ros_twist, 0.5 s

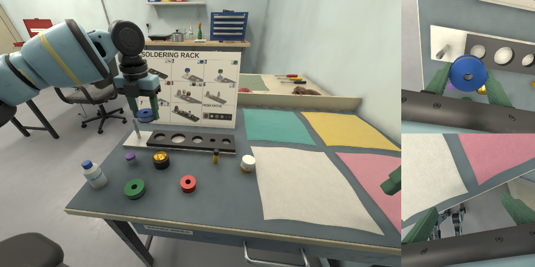R 505 -304 925, 0 0 -100, 0 -100 0, 110. L 571 338 924, 0 0 -100, 17 -98 0, 57. Base. Head 20 38. Camera 240 30 1169, 74 27 -61, 34 -94 0

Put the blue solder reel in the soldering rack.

right_twist: {linear: {x: 0.000, y: 0.000, z: 0.000}, angular: {x: 0.00, y: 0.00, z: 0.00}}
right_gripper: {position: 0.110}
left_twist: {linear: {x: -0.002, y: 0.080, z: -0.002}, angular: {x: 0.00, y: 0.00, z: 0.00}}
left_gripper: {position: 0.051}
cmd_vel: {linear: {x: 0.000, y: 0.000}, angular: {z: 0.000}}
head: {pan: 0.00, tilt: 0.00}
